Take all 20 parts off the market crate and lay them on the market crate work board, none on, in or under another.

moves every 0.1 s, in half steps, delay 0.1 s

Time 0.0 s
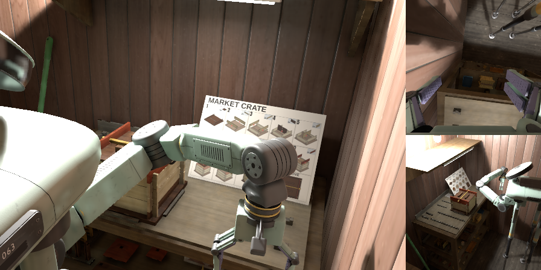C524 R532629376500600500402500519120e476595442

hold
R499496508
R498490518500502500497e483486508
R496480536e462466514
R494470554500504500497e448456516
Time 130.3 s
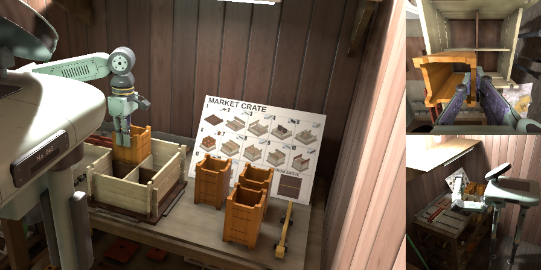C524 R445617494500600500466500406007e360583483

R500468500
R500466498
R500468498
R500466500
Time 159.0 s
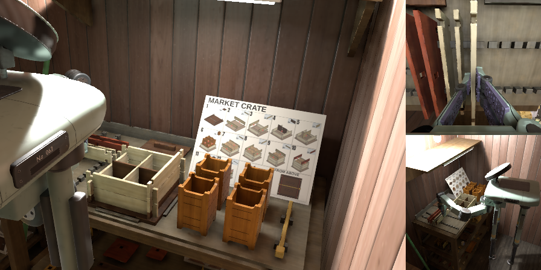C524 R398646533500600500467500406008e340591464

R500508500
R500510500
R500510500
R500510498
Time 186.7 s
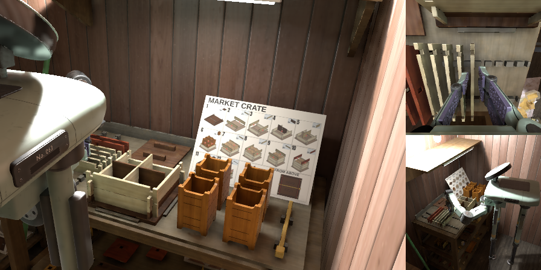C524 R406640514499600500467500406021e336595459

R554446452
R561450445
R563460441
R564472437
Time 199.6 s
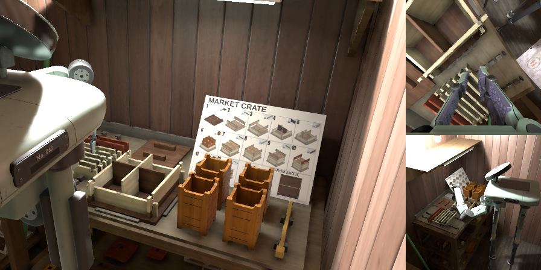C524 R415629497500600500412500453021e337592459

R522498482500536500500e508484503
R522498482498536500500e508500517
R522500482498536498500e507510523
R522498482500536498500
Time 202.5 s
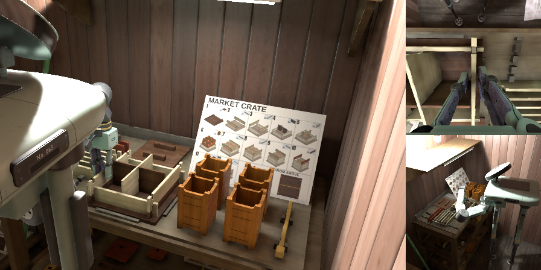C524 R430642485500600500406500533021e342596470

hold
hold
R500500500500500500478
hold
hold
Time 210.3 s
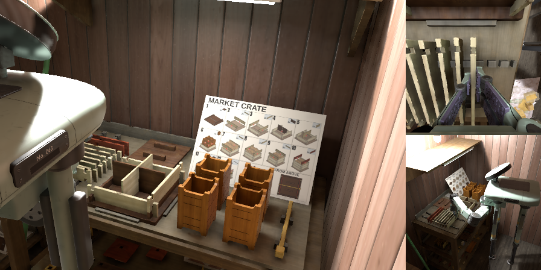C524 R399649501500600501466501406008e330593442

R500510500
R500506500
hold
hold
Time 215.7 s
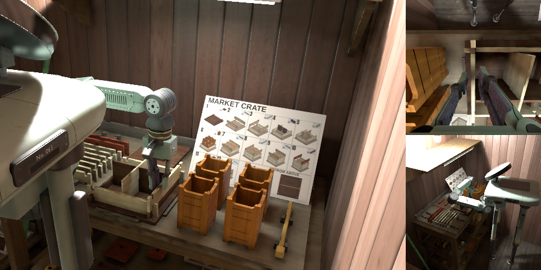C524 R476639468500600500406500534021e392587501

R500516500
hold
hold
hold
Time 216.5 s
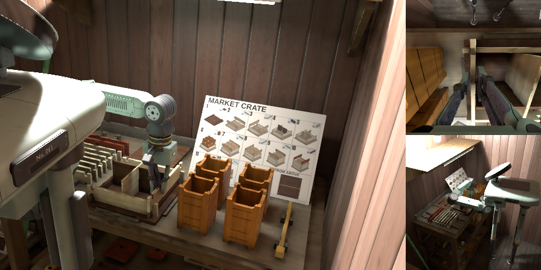C524 R476643468500600501406500534010e392588502

R500500500
hold
hold
hold
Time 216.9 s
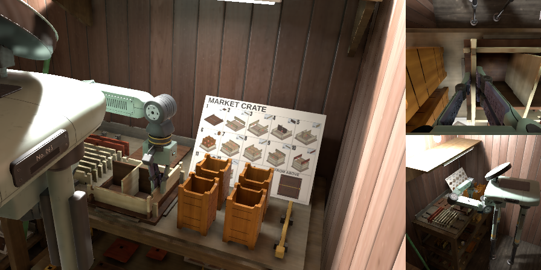C524 R476643468500600500406500534008e392588502

hold
hold
R500496500
R500492500
R500488500
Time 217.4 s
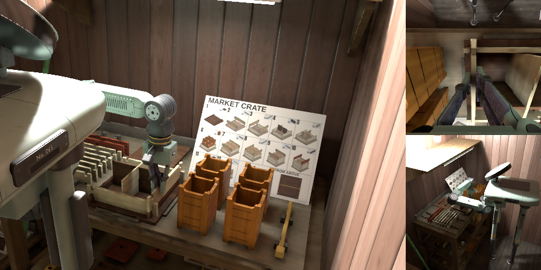C524 R476642468500600500406500534008e392588502

R500486500
R500484500
R500484500
R500482500
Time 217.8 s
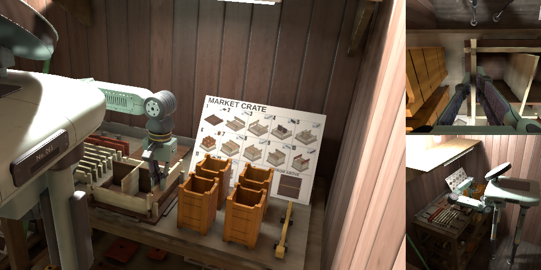C524 R476639468500600500406500534008e392587501

R500482500
R500486500
R500492500
R500496500
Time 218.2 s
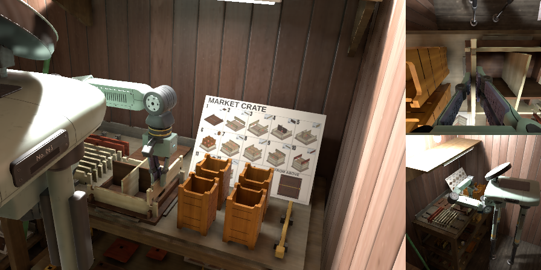C524 R476636468500600500406500534008e392586501

hold
hold
hold
R502494500
R502488500
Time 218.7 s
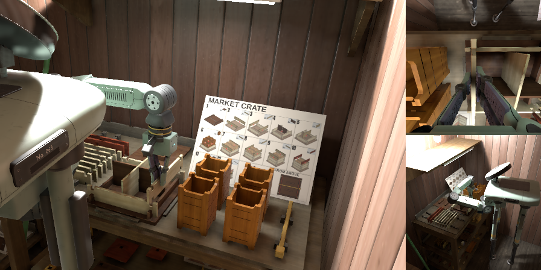C524 R476636468500600500406500534008e392586501

R500480498
R500472498
R502462500
R500458500
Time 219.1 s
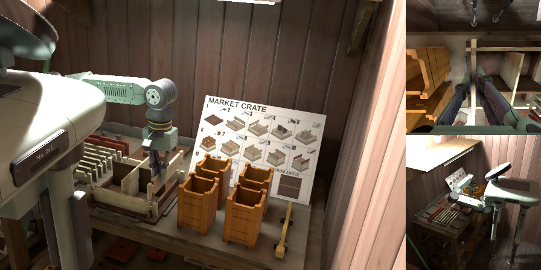C524 R476630468500600500406500534008e393584500

R492462503502494500500
R479468508500490500500
R462476514500482500500
R445482520500476500500e434498476
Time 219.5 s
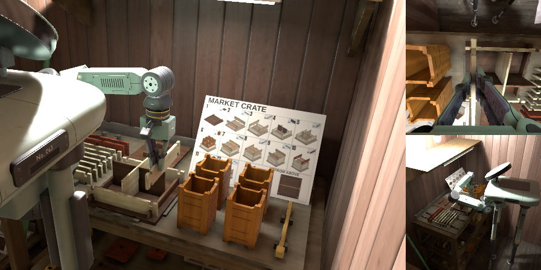C524 R474623469500600500404500530008e391582499

R431490522500472500500
R423494525500466502500
R418498527500466502500
R420498527500466502500
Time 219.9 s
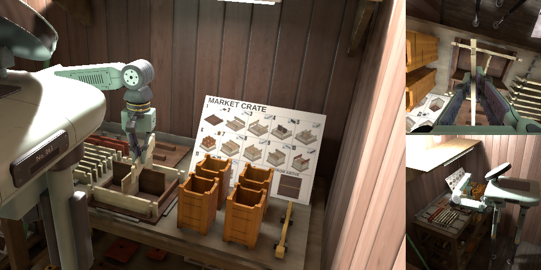C524 R459621474500600501400500508008e375583493

R423498525500466500500
R426500526500464500500e425516449
R429502524500466502500
R429502524500466502500e436512444
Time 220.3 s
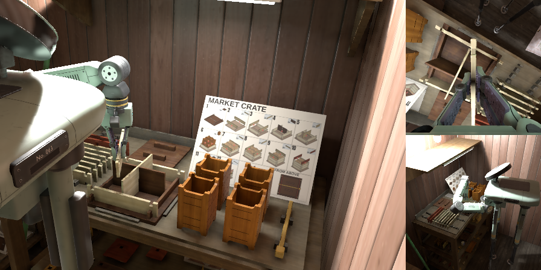C524 R443621479501600500402501483008e358588483

R431500522500466502500e436494424
R433500522500464502500e441486419
R433500522502464500500e448498427
R431502524502466500500e453508436
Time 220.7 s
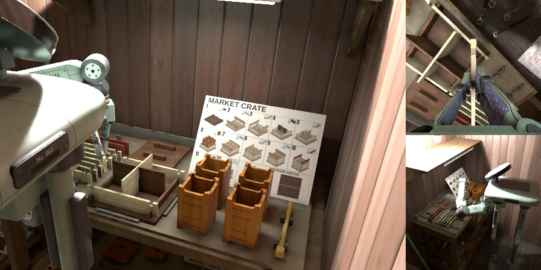C524 R428621484500600500409500458008e345588469

R435504521500466500500e461492425
R439504519500466502500e469484422
R444506517500466502500e476490433
R450508518500466500500
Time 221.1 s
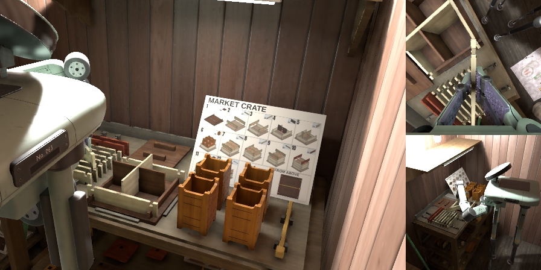C524 R415622488500600500422500437008e336587454

R456508517502464500500
R460508513502466500500
R462510514500466502500
R462514514500466500500
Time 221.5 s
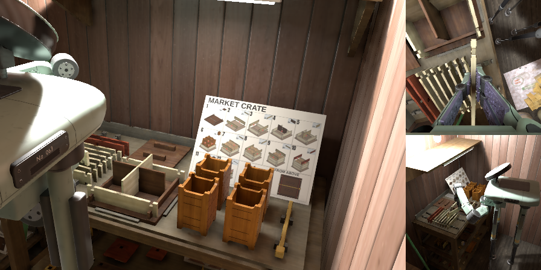C524 R405624491501600501440501420008e333588444

R466526512500468500500
R471538511500470500500
R477552509500476502500
R483560506502482502500e490516483
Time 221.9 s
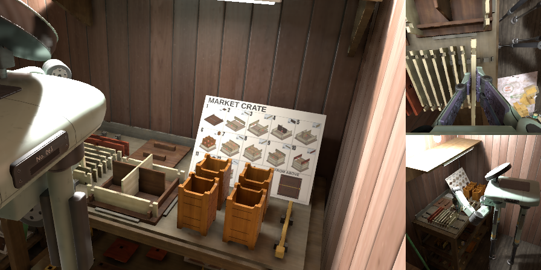C524 R398631494501600500460500408008e330590438

R492558503502490500500e491516487
R496552502
R498540500500498500500
R500530500
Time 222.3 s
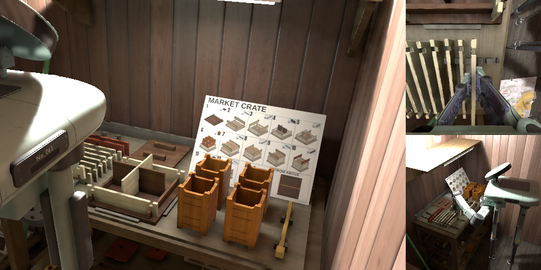C524 R396642495500600500466500406008e328594436

R500518498
R500510498
hold
R500502500
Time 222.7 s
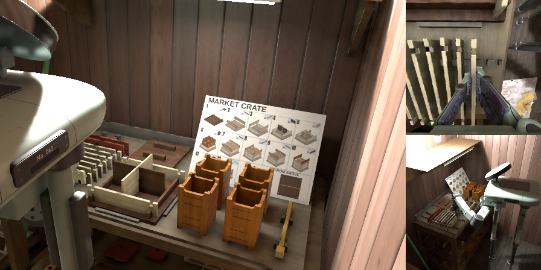C524 R396646494500600500467500406008e328596436

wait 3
R500500500
R500504500
R500508498
R500508498
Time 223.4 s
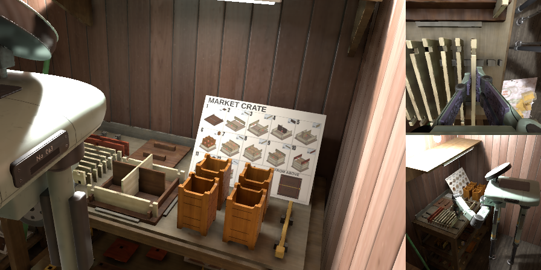C524 R396647494500600500467500406008e328596436

R500508498
R500510500
R500512500
R502512500
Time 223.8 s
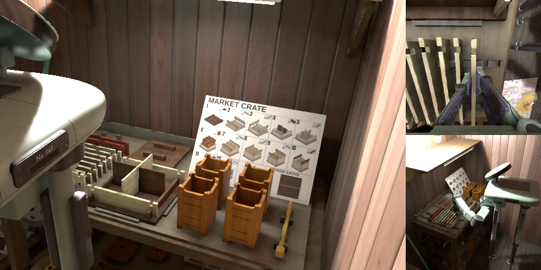C524 R396649494500600500467500406008e327597436

R502510500
R500508500
R498506500
hold
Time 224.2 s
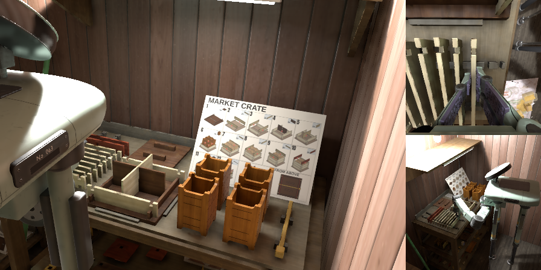C524 R397651494500600500467500406008e327598436

hold
hold
R500500500500500500514
R500500500500500500509
hold
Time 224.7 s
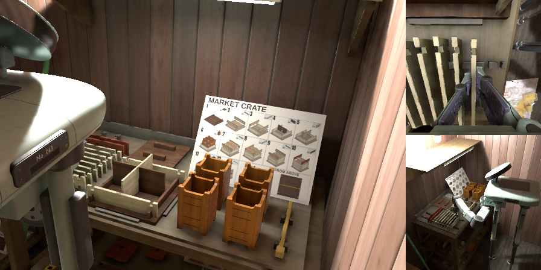C524 R396651494500600500467500406010e327599436

hold
hold
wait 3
R500494500
R502486500
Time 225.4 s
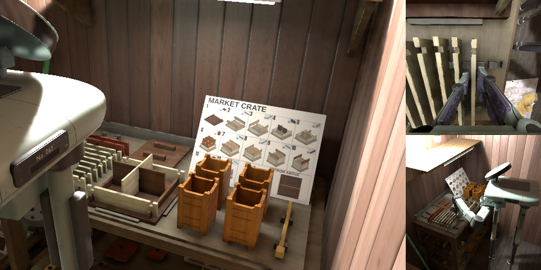C524 R396651494500600500467500406017e327598436

R502474500
R504466500500500500504
R512456501
R526448503
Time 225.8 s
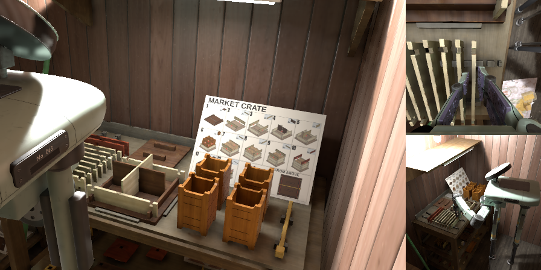C524 R397645494500600500467500406021e328596436

R544444505
R558446507
R569450510
R581456512e544462574
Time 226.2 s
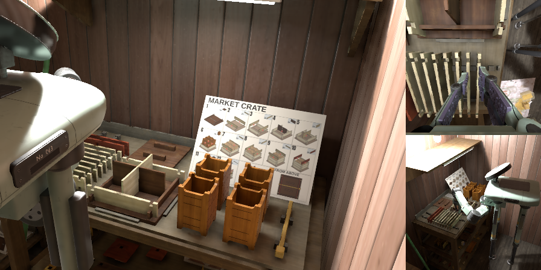C524 R407634495500600500467500406021e332588443

R587468512e546480586
R589476515e552482587
R591486517e557496593
R597494517e566494590
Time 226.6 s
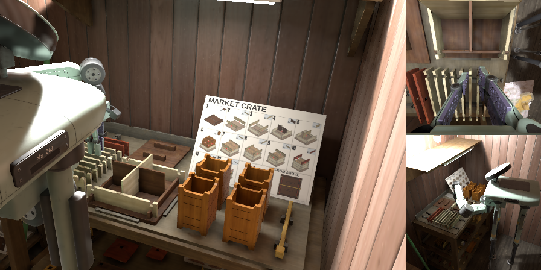C524 R425627498500600500467500406021e342582460

R597500517e570502589
R597498515e575504583
R597498515e580502576
R597500517e584514574
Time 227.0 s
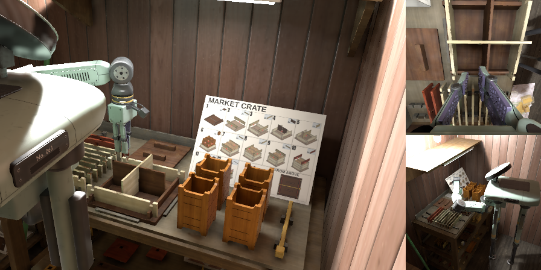C524 R445626502499600500467500406021e357581479

R599502518e587512567
R593506517
R585510514
R567516510
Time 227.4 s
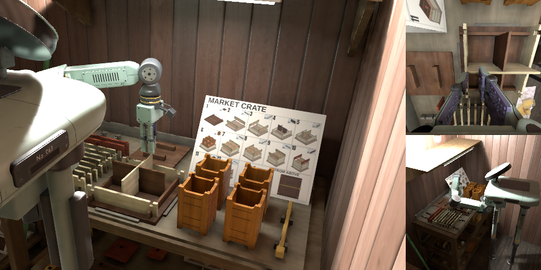C524 R467627506499600500467500406021e379582494

R549524508
R532530506
R516536504
R504540500
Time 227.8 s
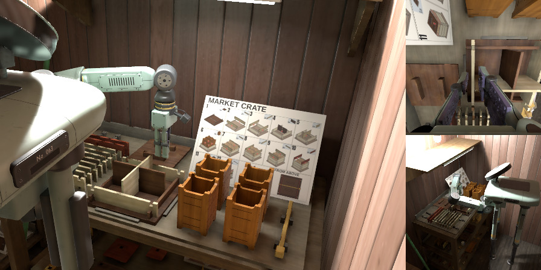C524 R475632507500600500467500406021e386583497

R498534500
R500528500
R500520500
R500514500
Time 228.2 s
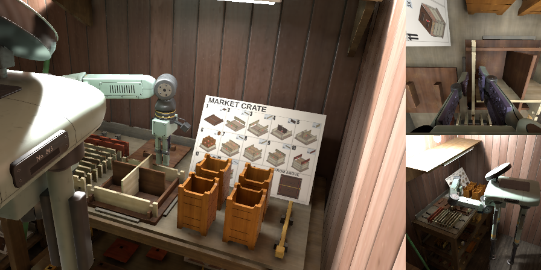C524 R475639507500600500467500406021e385585499

hold
hold
hold
R500504500
R500510500
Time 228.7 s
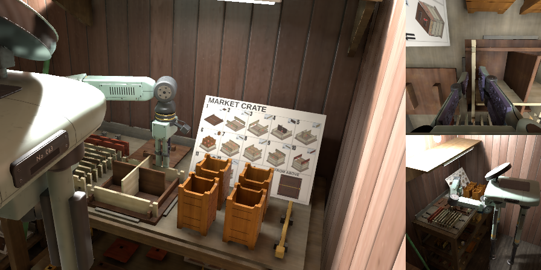C524 R475640507500600500467500406021e385586499

R500518500
R498524500
R498526500
R500524500
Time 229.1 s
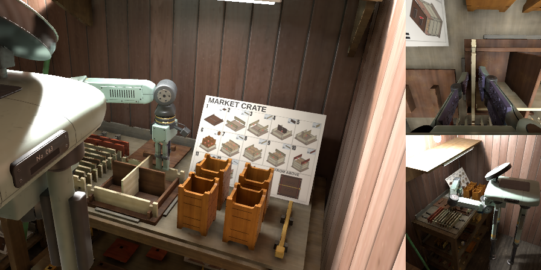C524 R475645507500600500467500406021e385588500

R500520498
R500516498
R500508500
hold
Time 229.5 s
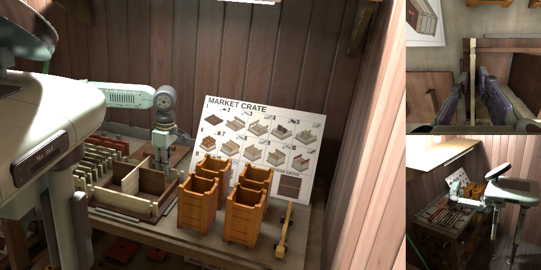C524 R475648507500600500467500406021e385590500

R500500500
hold
R500500500500500500496
hold
R500500500500500500493
R500500502
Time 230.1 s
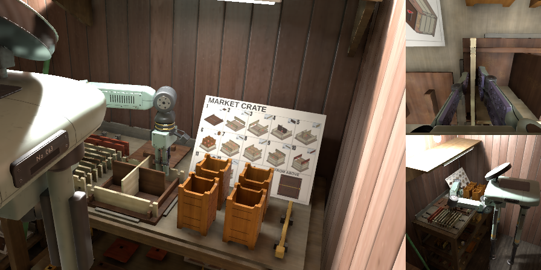C524 R475649507500600500467500406017e385590500

hold
hold
hold
R502500500500500500486
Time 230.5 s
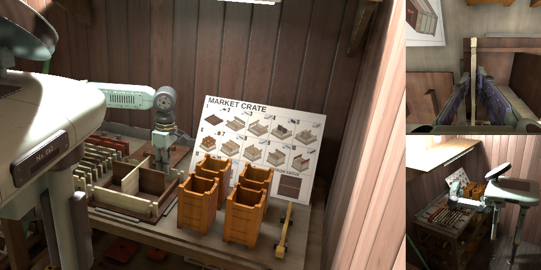C524 R475649507500600500467500406014e385590500

hold
hold
hold
hold
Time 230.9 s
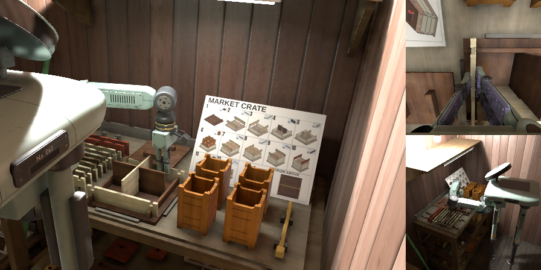C524 R475649507500600500467500406009e385590500

hold
hold
hold
R500498500
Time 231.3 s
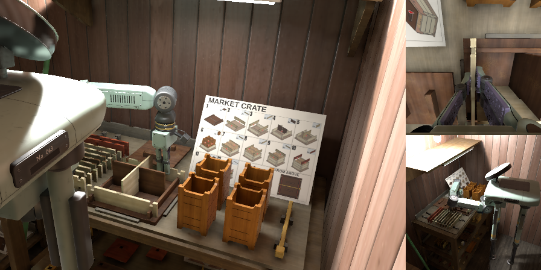C524 R475649507500600500467500406008e385590500

R500494500
R500488500
R500484500
R500482500
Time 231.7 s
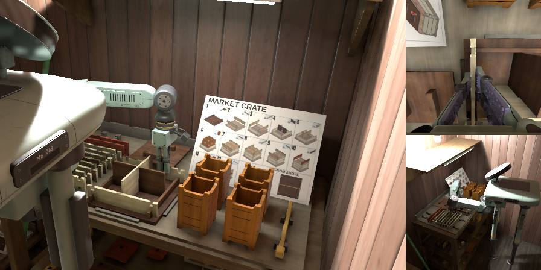C524 R475647507500600500467500406008e385589500

R500482500
R500484500
R500484500
R500486500
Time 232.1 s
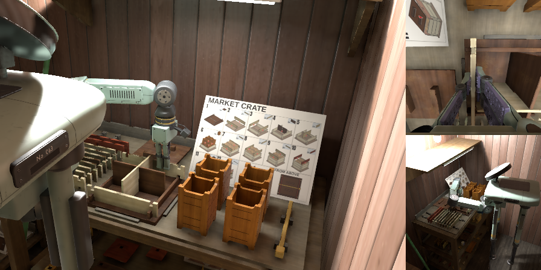C524 R475644507500600500467500406008e385588499

R500488500
hold
hold
hold
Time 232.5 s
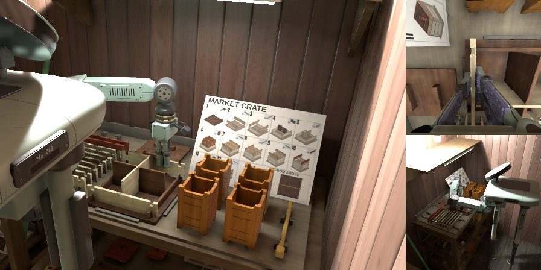C524 R475642507500600500467500406008e385587499

hold
R500498500
R500494500
R500484502
R500476502
R502466502
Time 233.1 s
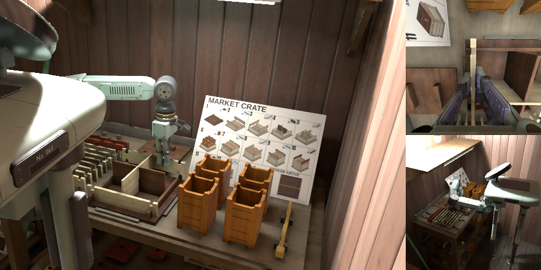C524 R475640507500600500467500406008e385586499

R502456504
R500450504
R498446504
R486450502
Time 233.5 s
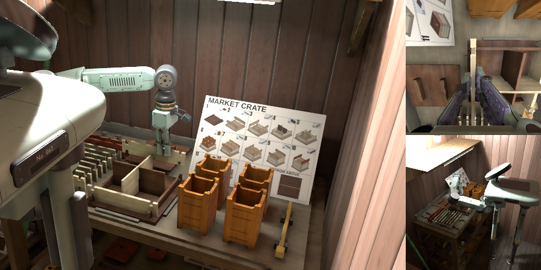C524 R475629508500600500467500406008e386582497

R470460498
R447474492
R427484485
R414492482
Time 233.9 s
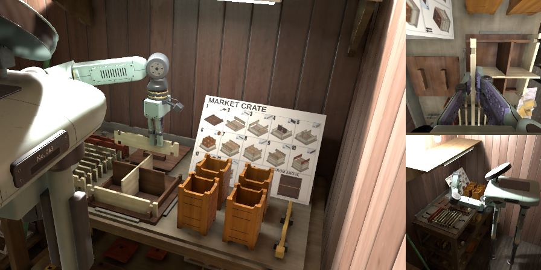C524 R467623507501600501467501406008e381580494

R408494481
R406496481
R404498481
R402498480
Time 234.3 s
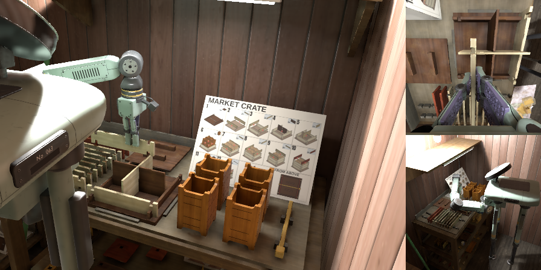C524 R448622503501600501467501406008e364583486

R402500480
R402504476e426516427
R405506473e428504411
R407508471e433496399
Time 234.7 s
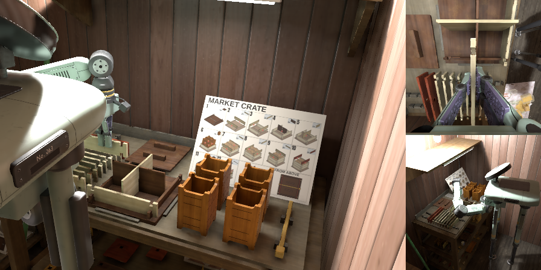C524 R428622498501600501467501406008e347589473

R405512469e438504396
R407516469e444506391
R411520471e455508388
R420528474e467502391
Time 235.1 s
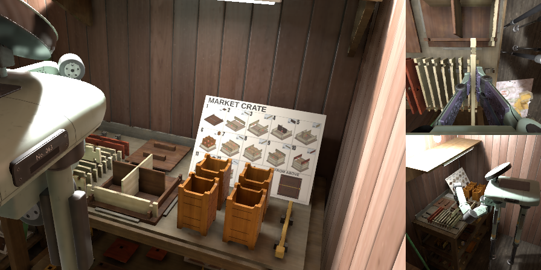C524 R408625492501600501467501406008e334590451

R434538480e474510410
R451552486e481526441
R467560490e487522454
R483558494e496500463
